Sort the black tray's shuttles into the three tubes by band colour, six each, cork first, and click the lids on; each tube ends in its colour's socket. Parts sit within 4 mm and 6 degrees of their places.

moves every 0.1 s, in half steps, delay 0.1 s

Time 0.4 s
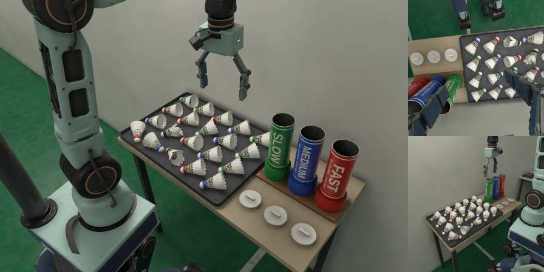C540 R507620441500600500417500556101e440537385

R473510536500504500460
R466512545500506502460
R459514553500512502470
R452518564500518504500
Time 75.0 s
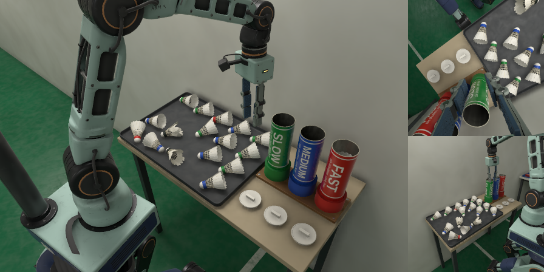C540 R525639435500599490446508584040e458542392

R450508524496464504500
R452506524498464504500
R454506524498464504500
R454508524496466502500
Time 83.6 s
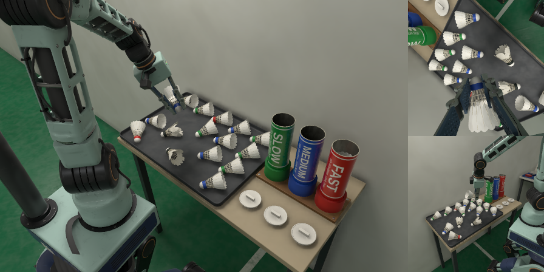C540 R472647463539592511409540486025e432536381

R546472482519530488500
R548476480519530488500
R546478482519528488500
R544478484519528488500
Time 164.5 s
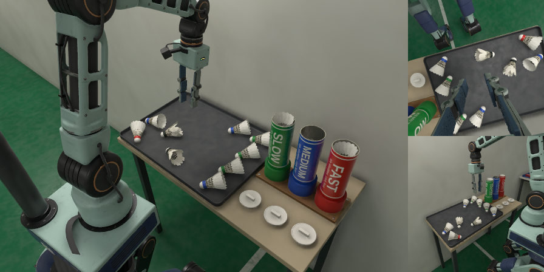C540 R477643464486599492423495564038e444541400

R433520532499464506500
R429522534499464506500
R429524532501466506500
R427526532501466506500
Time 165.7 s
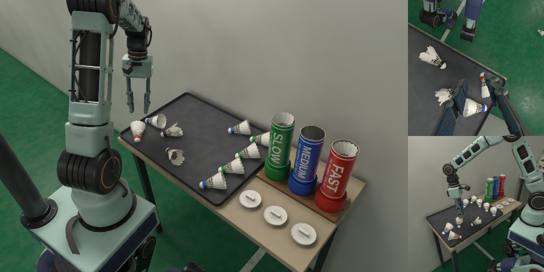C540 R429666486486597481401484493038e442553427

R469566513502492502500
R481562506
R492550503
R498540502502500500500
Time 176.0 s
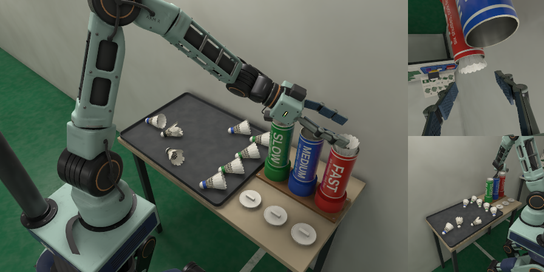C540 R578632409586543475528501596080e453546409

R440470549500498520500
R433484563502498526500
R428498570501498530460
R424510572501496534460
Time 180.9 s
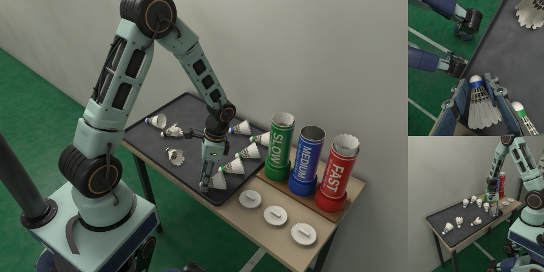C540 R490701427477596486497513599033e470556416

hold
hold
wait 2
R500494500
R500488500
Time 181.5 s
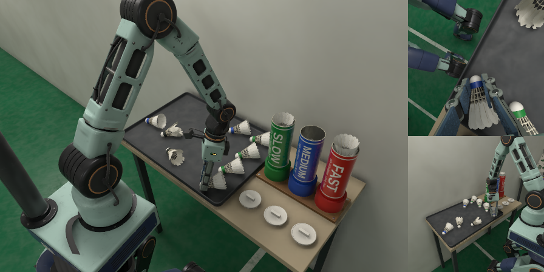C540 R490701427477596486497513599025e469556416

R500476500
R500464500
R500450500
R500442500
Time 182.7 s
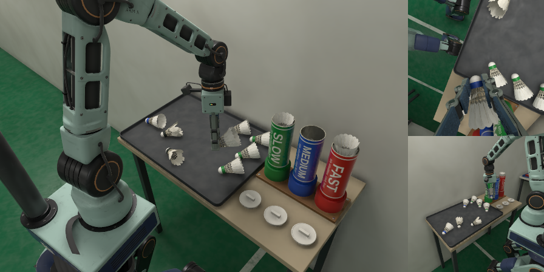C540 R504660437506599485507515599025e446541399

R560446529497506462500
R556450525497504464500
R558452521497504464500
R559454517497506464500
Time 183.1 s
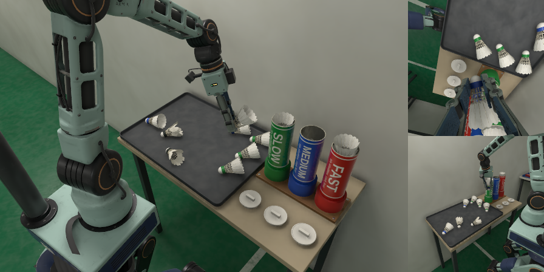C540 R516649442532593482515514598025e442540399

R563456511497506462500
R564458505497506462500
R566458498497506464500
R567460490497504464500
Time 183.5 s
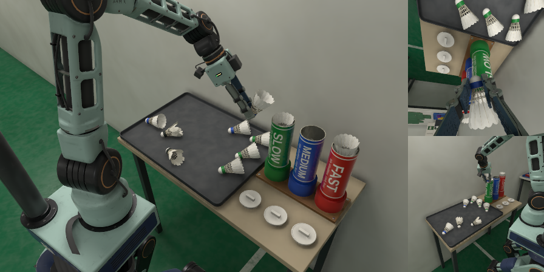C540 R530639444554581478523510597025e441540401

R572462474497504462500
R573464462497506462500
R575472448497506464500
R577480440497506466500
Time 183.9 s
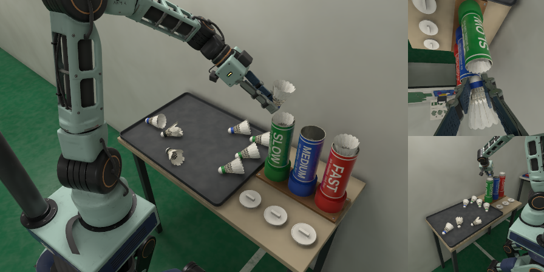C540 R546632436573563474530505595025e441541403

R575494440497504470500
R571508448496504476500
R560526459497502484500
R549536470499502490500
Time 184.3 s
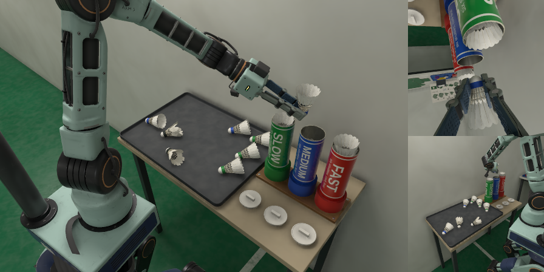C540 R561633426583548471533501594025e445544410

R530538482
R515538491
R506528495
R502518498
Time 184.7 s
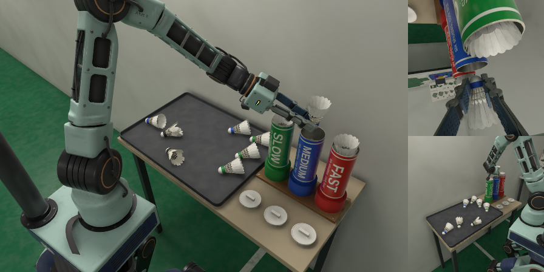C540 R566640423583546470533500594025e449548417

R500508498
R498504500500500500540
R498502500500500500540
R500500500500500500540
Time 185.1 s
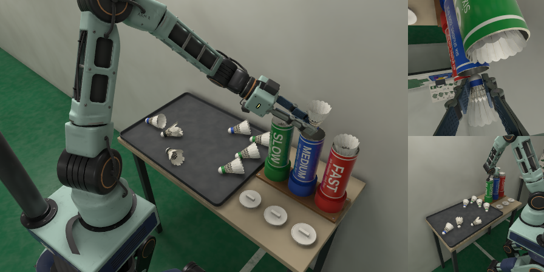C540 R566641423583546470533500594039e449549418

R500500500500500500540
R500500500500500500528
hold
hold
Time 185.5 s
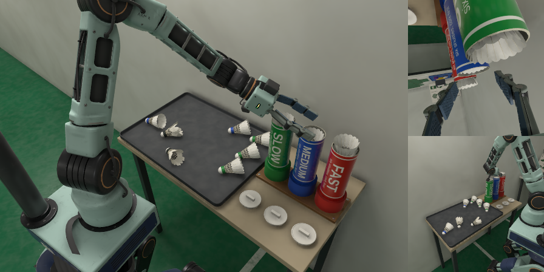C540 R566641423583546470533500594080e449549418

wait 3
R500494500
R500488500
R498478504
R493470511
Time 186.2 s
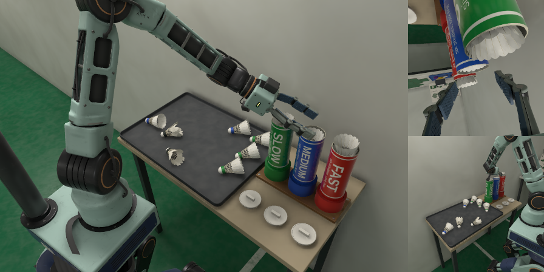C540 R565639423583546470533500594080e448548416

R484466525502498504500
R475468538501498508500
R465472553503496514500
R456480569504494518460
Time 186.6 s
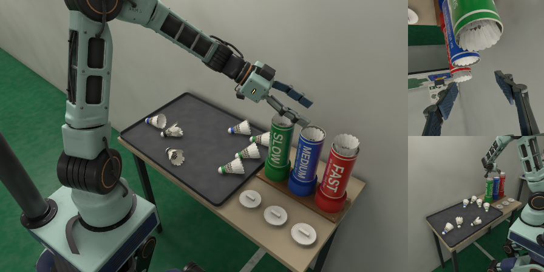C540 R560632431581552473531501595080e445544410

R451490578506494525460
R449502580507494531460
R449512578509492535464
R452518572509490535500
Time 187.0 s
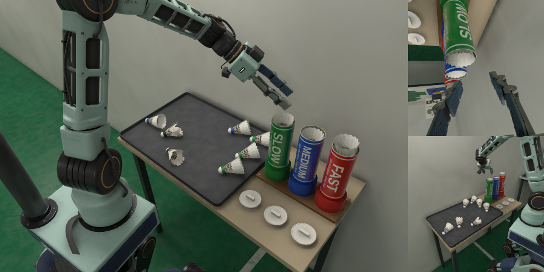C540 R549632448569569480526502597046e444543408

R454522568509490533500
R458524565509492533500
R459528563509492535500
R461532563509490535500
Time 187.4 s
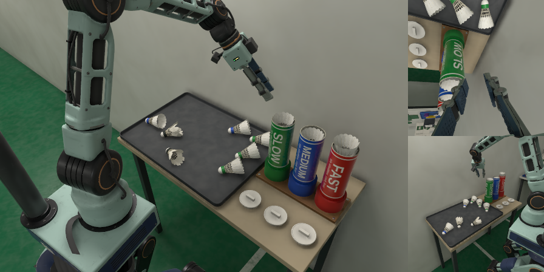C540 R539637463551585489519502598036e448545410

R463534559509490535500
R463538555509492535500
R463544555509492535500
R461548555509490535500
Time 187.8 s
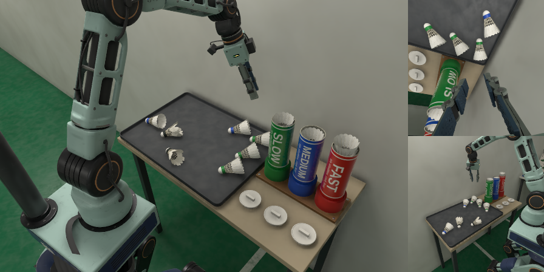C540 R531645475528596497512500599036e456549415

R463554553509490533500
R463560553509492533500
R466568551509492533500
R468578547509492533500
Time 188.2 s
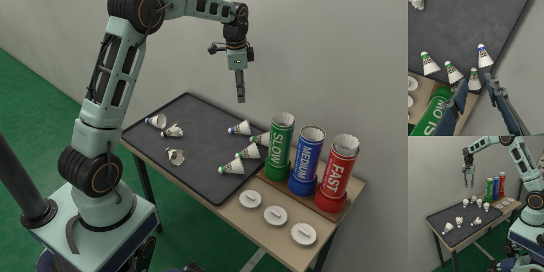C540 R523657487503600504506496600036e466558421

R471586540508492529500
R477590532506494525500
R484588523505496516500
R493580513503498510500
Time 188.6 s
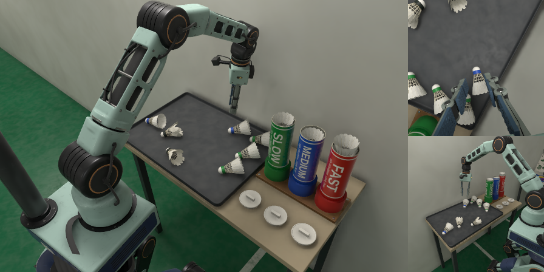C540 R518676494485599507502493600036e477570428

R496568506
R500556502502500500500
R500548500
R500544500
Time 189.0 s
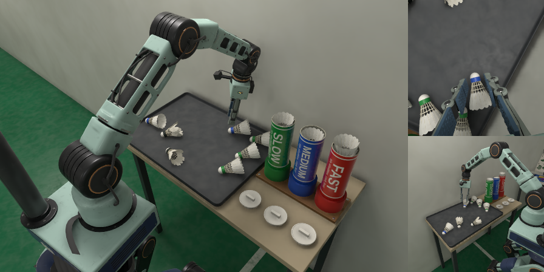C540 R517689495483598508502492600036e481576431

R500542498
R500540498
R500538500
R500536500
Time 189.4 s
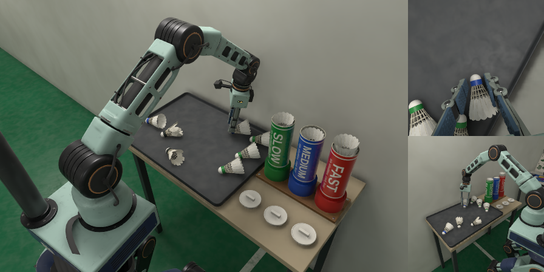C540 R517698495483598508502492600036e483580433

R498526500
R500516500
hold
hold
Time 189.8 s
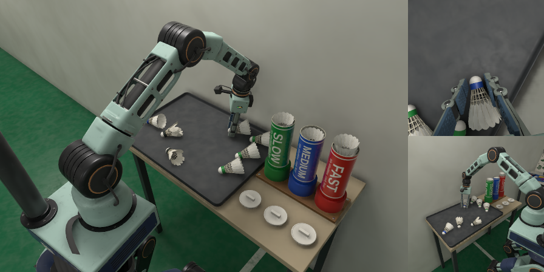C540 R517702495483598508502492600036e483582434

R500500500500500500485
hold
hold
hold
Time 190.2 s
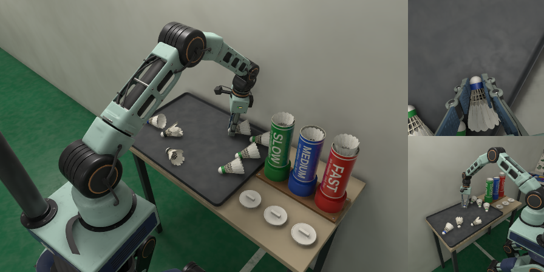C540 R517702495483598508502492600025e483583434

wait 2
R500494500
R500486500
R500476498
R500468498
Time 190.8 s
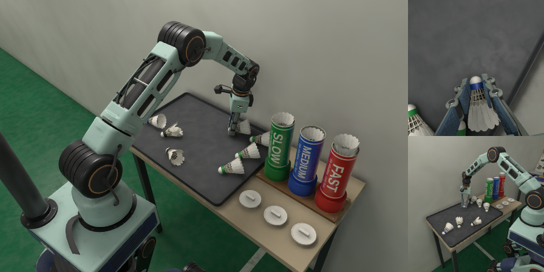C540 R517700495483598509502492600025e483581433

R500456500e495476484
R500444500
R500432498500500498500
R502420494499502494500
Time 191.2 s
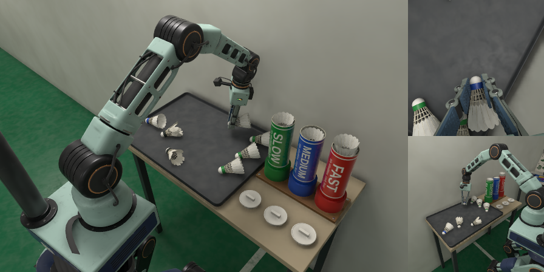C540 R517690495483598509502491600025e481574429

R509410489495504488500
R513406483494504481500
R518408475492506475500
R523410468493508469500
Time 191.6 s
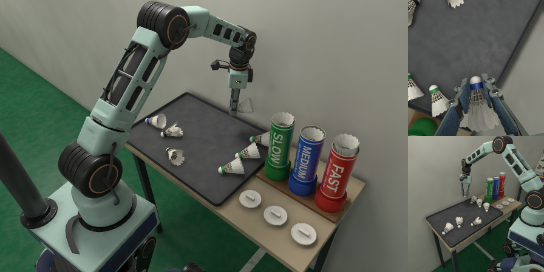C540 R519670492495600506504494600025e470562425

R525422462491508467500
R530430458491508467500
R532438455491508467500
R534442453491508467500
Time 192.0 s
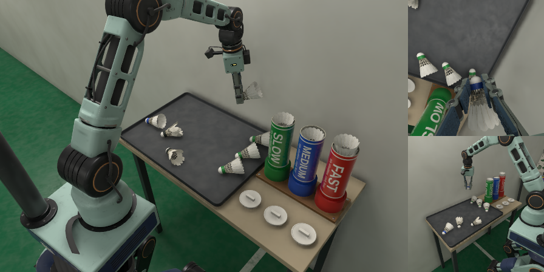C540 R525653483519598500509498600025e458552419

R534450451491508467500
R537456447491510465500
R537462447491510467500
R537464447491508467500
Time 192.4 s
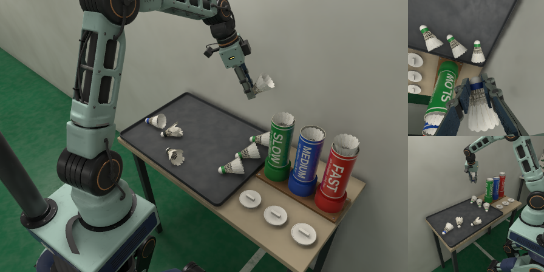C540 R533643472543590493516500599025e449547414

R539468443491508467500
R541470441491508465500
R543474437491508465500
R544476435491508465500
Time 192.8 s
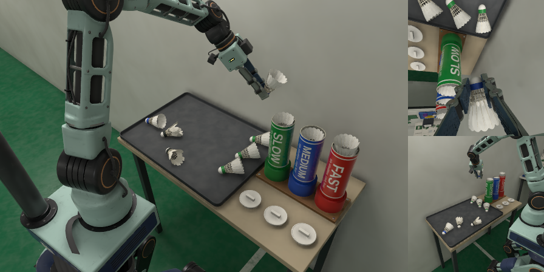C540 R542636460563576485522502598025e443545412

R546480432491510467500
R550484426491510467500
R553492422491508467500
R553496420493506469500e505508514
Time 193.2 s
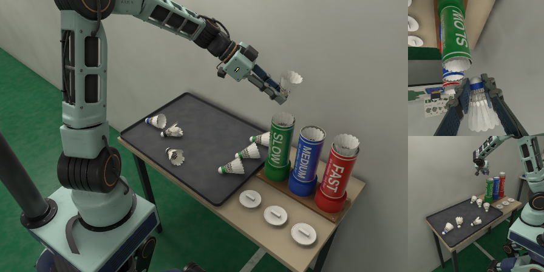C540 R552632444578558476528502596025e441545413

R551506424494506475500
R546516430496506482500
R537526443497504488500
R528532456499502492500
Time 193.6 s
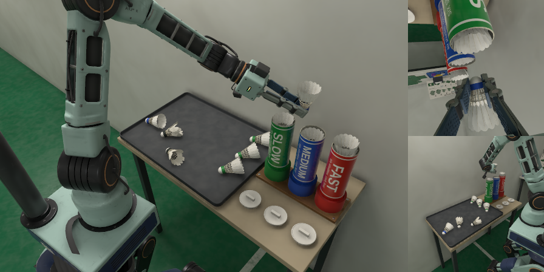C540 R562634429585543470533500595025e444548418

R516534471
R507532485
R505522492
R502514498
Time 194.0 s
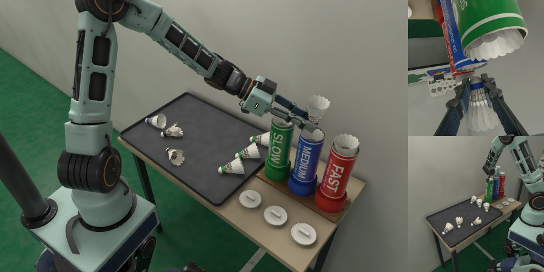C540 R566641423586541470533500594025e446551423

R500508500
R500502500500500500540
R500500500500500500540
R500500500500500500540
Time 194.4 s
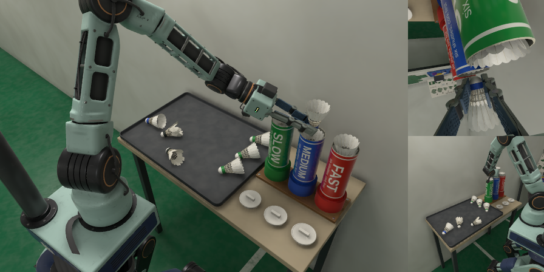C540 R566642423586541470533500594027e447552424

R500500500500500500540
R500500500500500500536
hold
hold
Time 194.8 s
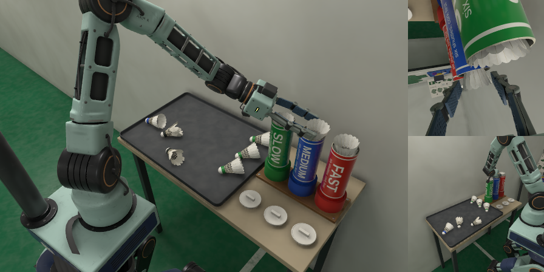C540 R566642423586541470533500594078e447552424

hold
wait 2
R500494500
R500488500
R498478502
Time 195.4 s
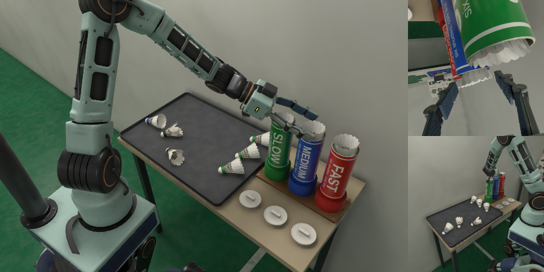C540 R566641423586541470533500594080e446551423

R494468505500500502500
R481460510499498506500
R468458517501496512500
R451468528502496520500
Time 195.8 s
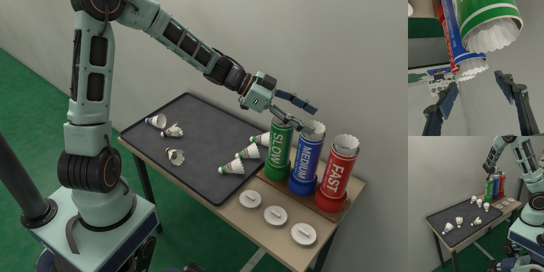C540 R563634425585543471532501595080e443546414

R439482537504494526500
R432500540505492531500
R433512538505492535460
R439522537503492534500
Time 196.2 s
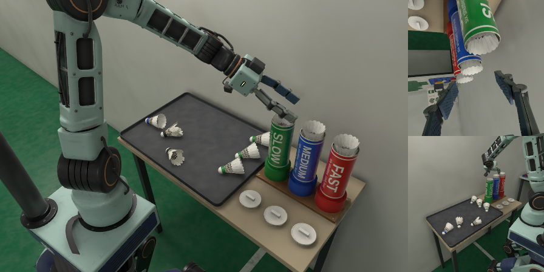C540 R550631432576560477527504596079e440540401

R445526534505492535500
R445530530505492537500
R448532526505492537500
R450534522505492537500
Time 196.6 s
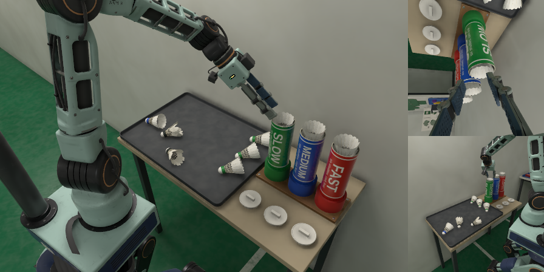C540 R538637439560579483519507598039e440539398

R450536518505492535500
R453538514505492535500
R455540512505492535500
R455542508505492537500
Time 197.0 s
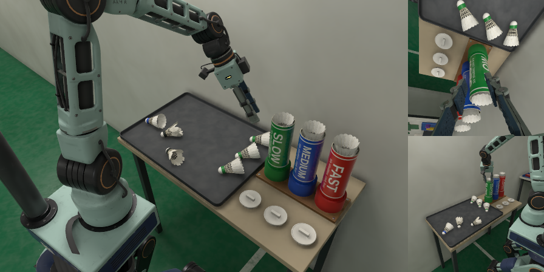C540 R527645443538592489511507599039e443540399

R455546506505490537500
R454550502505490537500
R456552498505492535500
R454560496505492535500
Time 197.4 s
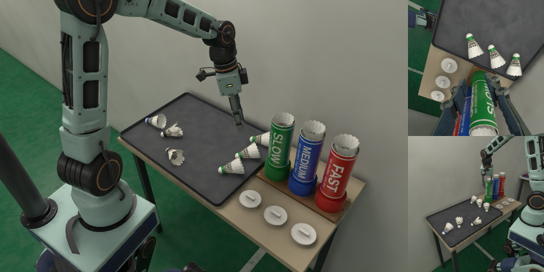C540 R517655444514599494503506600039e448542402

R458564496505492535500
R460574495505492535500
R464582495505492533500
R472582496504494524500
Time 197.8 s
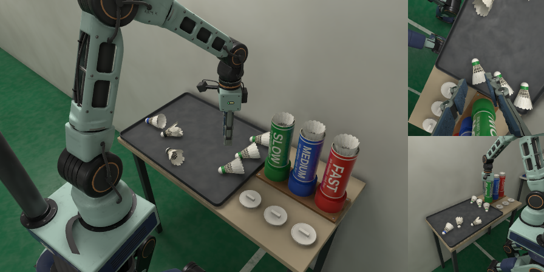C540 R508670443489599497495502600039e459548408

R482576496503496514500
R492568497
R498558498
R500548500
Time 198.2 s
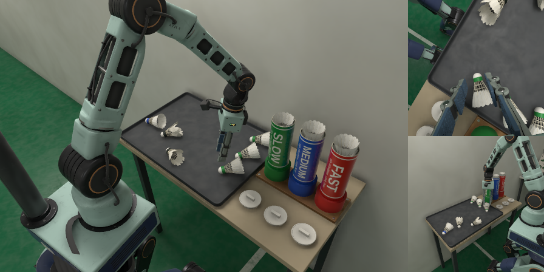C540 R505686442479598498493500600039e468554414

R500542500
R502540500
R502540500
R502538500
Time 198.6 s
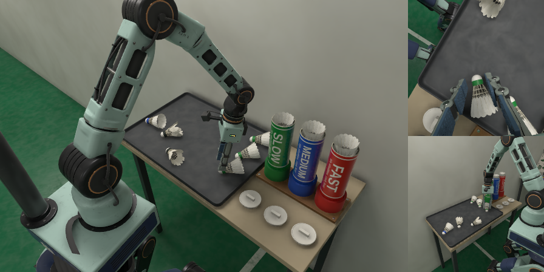C540 R505695442479598498493500600040e472558417

R500534500
R500524500
R500516500
hold
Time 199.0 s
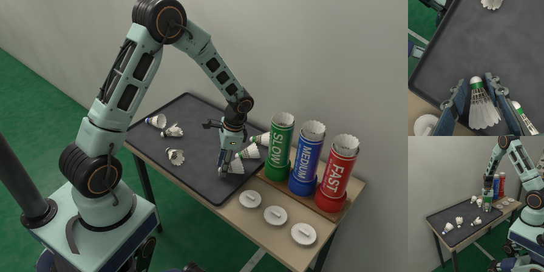C540 R505702442480598498493500600040e475561419

hold
R500500500500500502481
hold
R500500500500500500500
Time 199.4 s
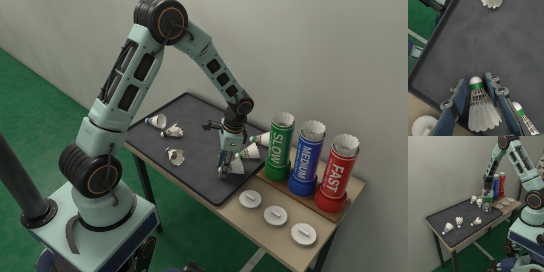C540 R505702442479598498493500600036e475562419

hold
hold
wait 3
R500496500
R500490500
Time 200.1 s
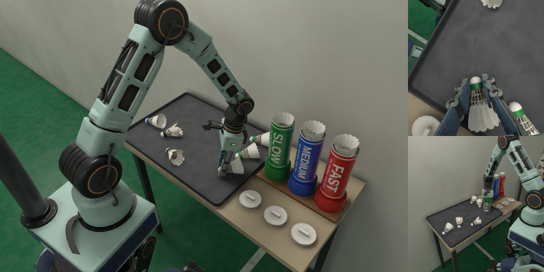C540 R505702442479598498493500600025e475562419

R500478500
R500466500
R500454500
R500446500
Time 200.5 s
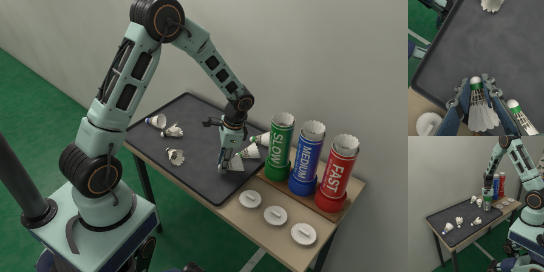C540 R505696442479598498493500600025e471558417

R504432502498502496500
R508422505499504488500
R511420509496506480500
R517420513494508471500
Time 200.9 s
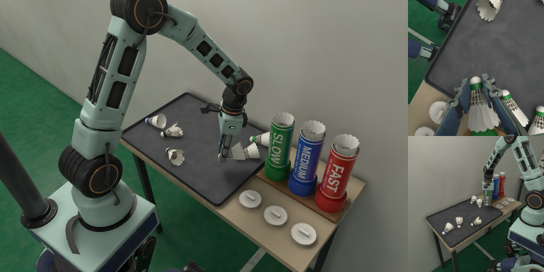C540 R506681443486599499495501600025e461549411

R521426516493510467500
R523434512493510467500
R523442510493510467500
R523444510495510467500
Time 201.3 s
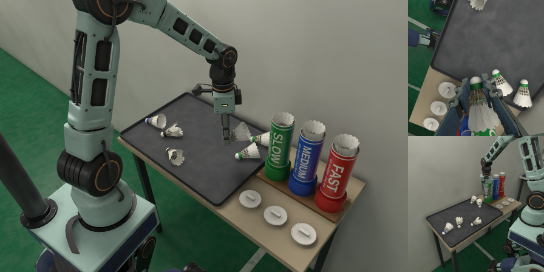C540 R511665446509599494503506600025e447543406

R523448508495510467500
R526450506493510465500
R526452506493510465500
R528450504493510465500
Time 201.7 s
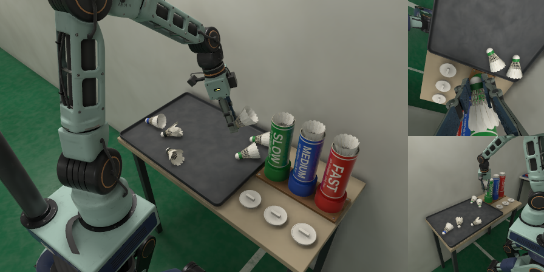C540 R516654447533594488512508599025e440541403

R530452501495510467500
R530452499495510467500
R530454497493510465500
R533454495493510465500
